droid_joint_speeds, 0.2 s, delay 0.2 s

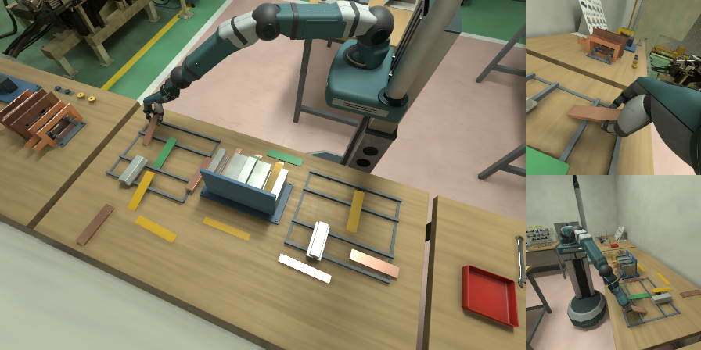R joints -25 78 48 8 38, 776 370 56, 7 44 -89, 100 -8 4, 13, tips 15 27 124, 15 66 125, 7 44 68. Torso joints 743. Base. Camera 109 882 842, 18 -47 -87, -94 -35 -1

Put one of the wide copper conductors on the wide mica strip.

[-0.16, -0.57, 1.07, -0.68, 0.20, 1.00, 0.000, 0.000, 0.000, 0.000, 0.000, 0.000, 0.000, 0.000, -0.005, 0.000, 0.000, 0.000, 0.00]
